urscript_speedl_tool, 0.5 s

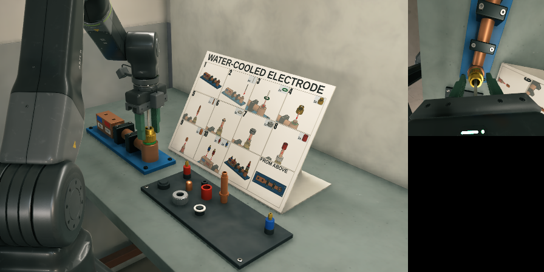R -145 462 1019, 0 100 0, 55 0 83, 47. Base. Camera 555, 0 42 91, 100 0 0

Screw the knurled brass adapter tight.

speedl(in_tool([-0.002, 0.001, 0.000, 0.00, 0.00, -2.06]), a=5)
rq_move(146)
set_base([0.000, 0.000, 0.000])
